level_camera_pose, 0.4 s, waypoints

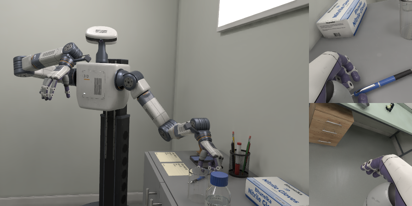R -410 131 1216, 0 100 0, -41 0 -91, 96, tips 15 -12 123, 21 106 124, 4 106 125, -13 107 122, -28 104 102. L 227 407 1084, -22 94 -27, -67 6 74, 13, tips 17 -27 106, 18 -66 107, 6 -44 74, -10 -40 66, -21 -39 59. Camera 419, 0 12 99, 100 -4 0
R397533554500600500459500409096t500500500i500500500m500500500r500500500l500500500 L557602521478594473433506574013t500500500i500500500m500500500r500500500l500500500

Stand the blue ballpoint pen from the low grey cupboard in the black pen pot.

L557607521478594473433506574013i501500500
